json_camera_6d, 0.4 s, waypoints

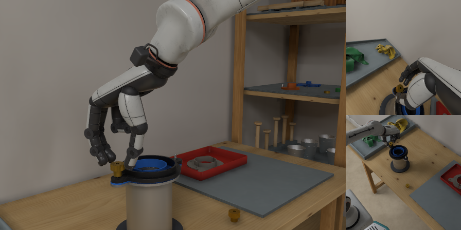R -108 82 680, -2 98 21, -86 -13 50, 35, tips 21 38 176, 34 94 178, 9 94 178, -14 57 94, -30 55 84. Base. Camera 404, 0 -98 -18
{"arm": {"position": [-0.108, 0.082, 0.680], "rotation": [-0.515, 0.168, -0.841, -0.857, -0.128, 0.499], "gripper": 0.035, "thumb": [0.021, 0.038, 0.176], "index": [0.034, 0.094, 0.178], "middle": [0.009, 0.094, 0.178], "ring": [-0.014, 0.057, 0.094], "little": [-0.030, 0.055, 0.084]}, "base": [0.000, 0.000, 0.000]}

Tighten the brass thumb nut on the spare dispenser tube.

{"arm": {"position": [-0.108, 0.081, 0.680], "rotation": [-0.240, 0.175, -0.955, -0.970, -0.083, 0.229], "gripper": 0.035, "thumb": [0.021, 0.037, 0.176], "index": [0.034, 0.094, 0.178], "middle": [0.008, 0.095, 0.177], "ring": [-0.014, 0.057, 0.094], "little": [-0.030, 0.055, 0.084]}, "base": [0.000, 0.000, 0.000]}
